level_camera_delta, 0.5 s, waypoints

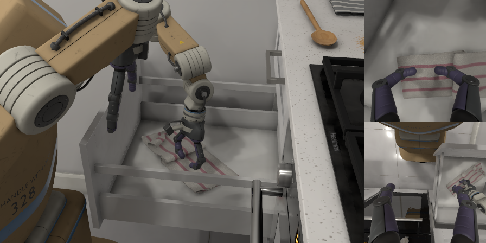R -114 411 691, -12 99 2, 15 0 99, 126, tips 0 -74 146, 0 74 147. L 11 754 935, -12 99 -10, -54 2 84, 34, tips 0 26 130, 0 -25 130. Camera 1245, 0 55 84, 100 0 0

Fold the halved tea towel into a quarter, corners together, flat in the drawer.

R500500500 L423501655515498522499t500499501i500500500
